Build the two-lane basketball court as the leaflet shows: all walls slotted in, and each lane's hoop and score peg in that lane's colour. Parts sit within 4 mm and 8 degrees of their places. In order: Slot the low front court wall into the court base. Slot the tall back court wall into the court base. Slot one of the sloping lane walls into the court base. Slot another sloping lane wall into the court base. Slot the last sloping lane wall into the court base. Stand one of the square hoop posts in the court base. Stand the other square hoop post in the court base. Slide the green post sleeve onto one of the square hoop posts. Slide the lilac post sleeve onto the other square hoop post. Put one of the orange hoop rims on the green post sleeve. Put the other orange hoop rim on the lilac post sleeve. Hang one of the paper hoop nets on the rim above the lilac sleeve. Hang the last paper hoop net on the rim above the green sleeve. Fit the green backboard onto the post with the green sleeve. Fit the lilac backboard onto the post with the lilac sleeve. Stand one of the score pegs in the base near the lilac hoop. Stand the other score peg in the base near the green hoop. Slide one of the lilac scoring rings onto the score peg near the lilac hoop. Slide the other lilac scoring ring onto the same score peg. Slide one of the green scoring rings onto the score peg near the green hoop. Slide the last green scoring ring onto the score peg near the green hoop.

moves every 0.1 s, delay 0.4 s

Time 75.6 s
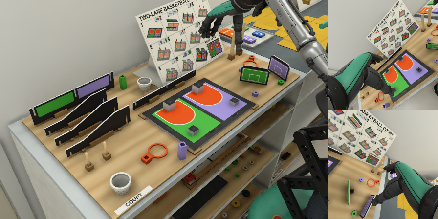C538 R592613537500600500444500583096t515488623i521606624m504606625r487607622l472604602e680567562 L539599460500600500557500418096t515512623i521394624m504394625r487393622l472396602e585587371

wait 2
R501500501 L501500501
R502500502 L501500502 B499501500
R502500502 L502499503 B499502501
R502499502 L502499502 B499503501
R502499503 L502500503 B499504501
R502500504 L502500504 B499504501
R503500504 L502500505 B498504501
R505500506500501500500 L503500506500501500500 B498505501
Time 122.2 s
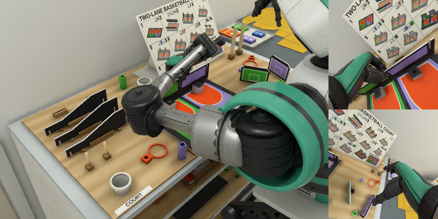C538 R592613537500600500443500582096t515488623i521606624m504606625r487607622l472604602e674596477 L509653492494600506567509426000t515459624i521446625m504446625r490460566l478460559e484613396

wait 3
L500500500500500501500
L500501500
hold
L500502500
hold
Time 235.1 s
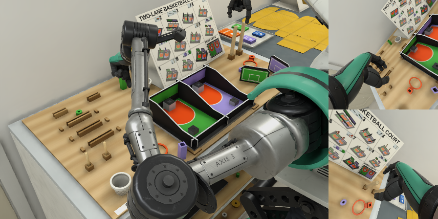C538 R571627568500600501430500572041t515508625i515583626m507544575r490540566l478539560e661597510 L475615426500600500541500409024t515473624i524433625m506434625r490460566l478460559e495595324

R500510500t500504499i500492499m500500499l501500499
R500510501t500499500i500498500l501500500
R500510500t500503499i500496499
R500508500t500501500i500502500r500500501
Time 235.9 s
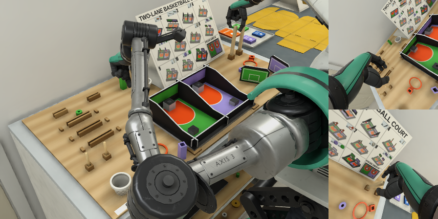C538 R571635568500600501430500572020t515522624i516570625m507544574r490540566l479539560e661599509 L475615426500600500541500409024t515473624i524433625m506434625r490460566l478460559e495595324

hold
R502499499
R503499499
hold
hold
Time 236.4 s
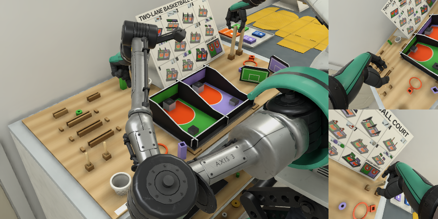C538 R571636568500600501430500572021t515521624i515572625m507544575r490540566l479539560e661600509 L475615426500600500541500409024t515473624i524433625m506434625r490460566l478460559e495595324

hold
Rt500504500i500497500
hold
Rt500504500i500497500
Rt500504500i500497500
Ri500497500
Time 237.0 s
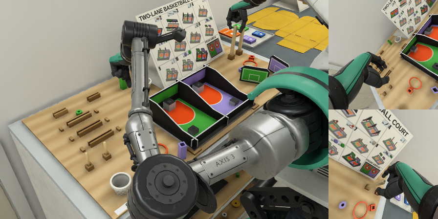C538 R571636568500600501430500572021t515522624i515572625m507544575r490540566l479539560e662600509 L475615426500600500541500409024t515473624i524433625m506434625r490460566l478460559e495595324

Rt499503500i499497500
Rt499503500i499497500
Rt500504500i500496500
Ri500496500
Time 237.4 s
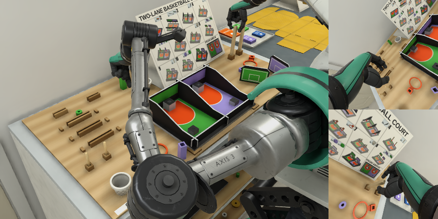C538 R571636568500600501430500572013t515527624i516568625m507544575r490540566l479539560e662600509 L476615426500600500541500409024t515473624i524433625m506434625r490460566l478460559e495595324

Rt500504500i500496500
Rt500503500i500496500
Rt500504500i501496500
Rt500504500i501496500
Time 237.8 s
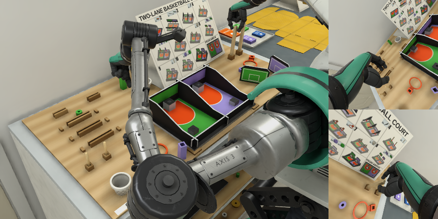C538 R571636568500600501430500572007t515531624i515563625m507544575r490540566l479539560e662600509 L476615426500600500541500409024t515473624i524433625m506434625r490460566l478460559e495595324

Rt500504500i501496500
Rt500502499i500497499m500500499r500500499l500500499
Rt501508497i501492497m500500497r500500497l500500498
Rt501513495i502487495l500500497
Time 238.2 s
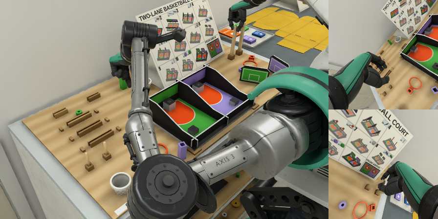C538 R571636568500600501430500572002t515535624i516560626m507544575r490540566l479539560e662600509 L476615426500600500541500409024t515473624i524433625m506434625r490460566l478460559e495595324

Rm500500497r500500497
Rt501513496i502487496m500500497r500500497l501500497
R500499499i502487495m500500497r500500497
R500497499m500500497r500500497l501501498
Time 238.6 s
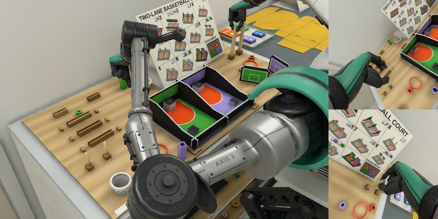C538 R571636568500600501430500572001t515535624i516558625m507544573r490540564l479539559e662600509 L476615426500600500541500409024t515473624i524433625m506434625r490460566l478460559e495595324

R500494500m500500497r500500497l500500498
R500492500
R500491500i502488496m500500497r500501497l500500498
R500491500
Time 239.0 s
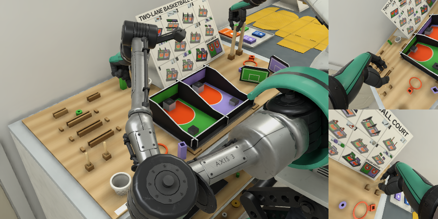C538 R571636568500600501430500572000t515536624i516558625m507544569r490540561l479540555e662599509 L476615426500600500541500409024t515473624i524433625m506434625r490460566l478460559e495595324

R500490499m500500497l500501498
R499488498
R498484497t502513495m500501498r500502499l500501499
R497481495
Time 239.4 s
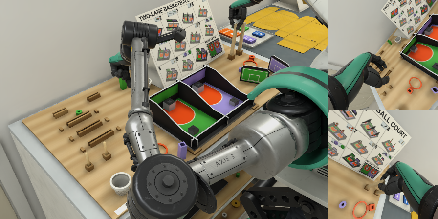C538 R571632568500600501430500572000t515536624i516558625m507544565r490540557l479540553e661599509 L475615426500600500541500409024t515473624i524433625m506434625r490460566l478460559e495595324

R497478494
R497477494
R497478494
R496478494
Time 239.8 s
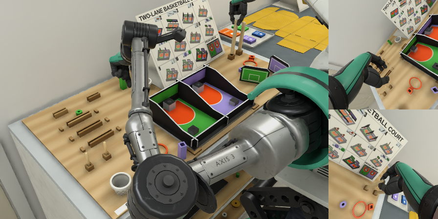C538 R570626567500600501430500572000t515536624i516558625m507545563r490542556l478541551e660598510 L476615426500600500541500409024t515473624i524433625m506434625r490460566l478460559e495595324

R497481494e495492502
R498485496
R499491498
R500496499
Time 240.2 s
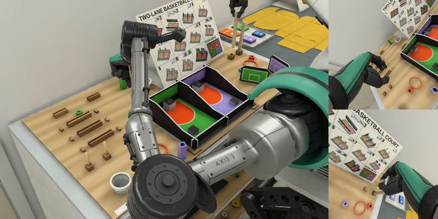C538 R569617564500600501430500572000t515536624i516558625m507545563r490542556l478541551e658596511 L476615426500600500541500409024t515473624i524433625m506434625r490460566l478460559e495595324

hold
hold
hold
R493499491
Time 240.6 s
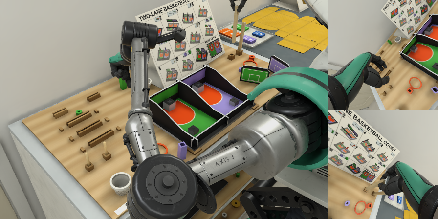C538 R568612563500600501430500572000t515536624i516558625m507545563r490542556l478541551e657594511 L475615426500600500541500409024t515473624i524433625m506434625r490460566l478460559e495595324

R485499481
R477499470
R473500463501500500500
R470500460
R469499460500499501500e482497504
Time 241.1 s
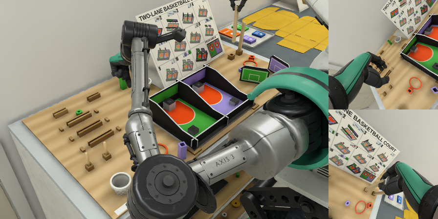C538 R567612561500600501430500572000t515536624i516558625m507545563r490542556l478541551e656594511 L476615426500600500541500409024t515473624i524433625m506434625r490460566l478460559e495595324

R469499460500499501500e480496504
R469499460t503512496i502487495
R469500459
R469499459
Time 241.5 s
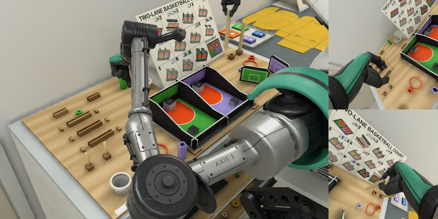C538 R555612545500600502430499572000t515536624i516558625m507545563r490542556l478541551e650594513 L476615426500600500541500409024t515473624i524433625m506434625r490460566l478460559e495595324

R469499459501500501500
R469499460e468495500
R470500460e466494498
R470500460500499500500e464495495
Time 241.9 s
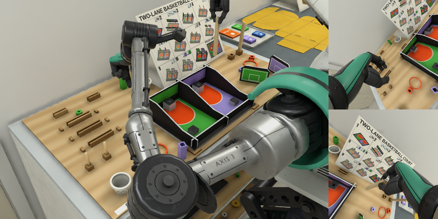C538 R540612525499600502430498571000t516536624i516558625m507545563r490542556l478541551e638593514 L475615426500600500541500409024t515473624i524433625m506434625r490460566l478460559e495595324

R469499461e462495493
R469499461501499501500e462495491
R470501460e461496489
R470498460501500501500e462493486
